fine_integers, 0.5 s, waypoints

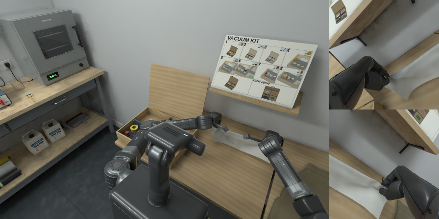R 673 -230 145, 37 0 -93, 93 0 37, 0, tips 15 36 125, 19 51 126, 3 49 125, -13 47 122, -28 49 109. L 672 45 145, 37 1 -93, -93 -1 -37, 0, tips 16 -37 125, 22 -51 126, 3 -50 126, -12 -47 122, -28 -49 109. Base. Camera -154 -212 903, 63 50 -60, 59 -81 -6
67333,-22975,14540,20139,20159,3775,0,1457,3628,12476,1875,5103,12571,333,4877,12490,-1281,4706,12165,-2759,4855,10918,67218,4484,14526,-20209,20060,-3762,0,1624,-3671,12456,2188,-5120,12595,315,-4974,12570,-1245,-4697,12182,-2780,-4882,10922,0,0,0

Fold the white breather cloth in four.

65071,-23122,12777,19263,19250,5109,0,1759,6146,11478,1934,3565,11940,427,4295,12186,-1279,4750,12160,-2752,4851,10919,65044,4560,12746,-19303,19234,-5133,0,1812,-6077,11501,1959,-3641,11973,424,-4278,12222,-1241,-4637,12175,-2771,-4879,10922,0,-17,2
